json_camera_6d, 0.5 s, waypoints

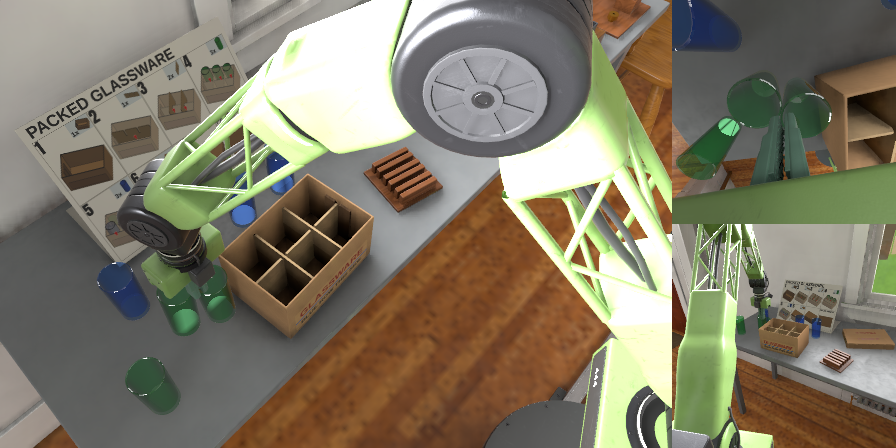R -224 112 884, -3 56 83, 63 -63 45, 5. Base. Camera 907, 1 -56 -83
{"arm": {"position": [-0.224, 0.112, 0.884], "rotation": [-0.775, -0.535, 0.336, 0.631, -0.631, 0.450], "gripper": 0.005}, "base": [0.000, 0.000, 0.000]}

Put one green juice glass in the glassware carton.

{"arm": {"position": [-0.219, 0.041, 0.788], "rotation": [-0.775, -0.531, 0.343, 0.632, -0.636, 0.442], "gripper": 0.000}, "base": [0.000, 0.000, 0.000]}
